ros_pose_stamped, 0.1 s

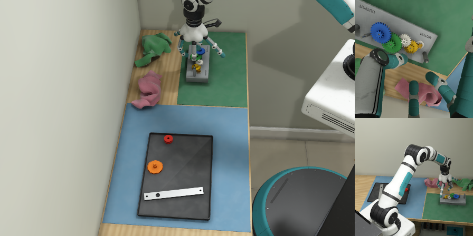R 680 60 133, 1 -1 -100, -2 100 -1, 44, tips 0 -30 147, 113 -36 129, 17 24 146, -17 24 147, -113 -37 129. Camera -72 1106 1307, 40 -49 -78, -80 -60 -3
pose: {position: {x: 0.6803, y: 0.0600, z: 0.1325}, orientation: {x: -0.011, y: 1.000, z: -0.003, w: 0.003}}
gripper: {position: 0.0436}
thumb: {thumb_x: 0.0000, thumb_y: -0.0301, thumb_z: 0.1467}
index: {index_x: 0.1131, index_y: -0.0363, index_z: 0.1288}
middle: {middle_x: 0.0175, middle_y: 0.0243, middle_z: 0.1463}
ring: {ring_x: -0.0174, ring_y: 0.0237, ring_z: 0.1465}
little: {little_x: -0.1126, little_y: -0.0366, little_z: 0.1293}

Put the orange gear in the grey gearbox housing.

pose: {position: {x: 0.6668, y: 0.0972, z: 0.1319}, orientation: {x: -0.028, y: 1.000, z: -0.002, w: 0.000}}
gripper: {position: 0.0456}
thumb: {thumb_x: 0.0000, thumb_y: -0.0308, thumb_z: 0.1467}
index: {index_x: 0.1134, index_y: -0.0369, index_z: 0.1287}
middle: {middle_x: 0.0181, middle_y: 0.0253, middle_z: 0.1464}
ring: {ring_x: -0.0181, ring_y: 0.0246, ring_z: 0.1466}
little: {little_x: -0.1130, little_y: -0.0369, little_z: 0.1290}
